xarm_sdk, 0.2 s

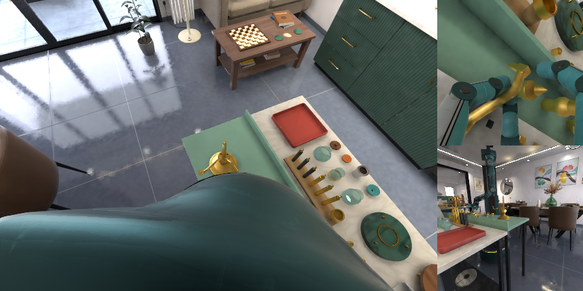R 225 -311 817, 42 -64 -65, -68 -69 25, 24, tips 0 -9 153, 38 22 153, -7 4 155. Base. Camera 91 18 1700, 44 13 -89, 28 -96 0
arm.set_servo_cartesian([225.0, -311.4, 817.0, 159.1, -46.1, -29.0])
arm.set_gripper_position(138)
arm.move_thumb(0.0, -8.8, 152.9)
arm.move_index(38.1, 22.0, 152.7)
arm.move_middle(-7.0, 4.0, 154.8)
base.move(0.0, 0.0, 0.0)

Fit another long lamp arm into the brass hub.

arm.set_servo_cartesian([225.6, -311.4, 816.9, 156.6, -45.0, -28.2])
arm.set_gripper_position(125)
arm.move_thumb(0.0, -8.0, 152.6)
arm.move_index(38.1, 21.9, 152.8)
arm.move_middle(-5.0, 2.8, 153.8)
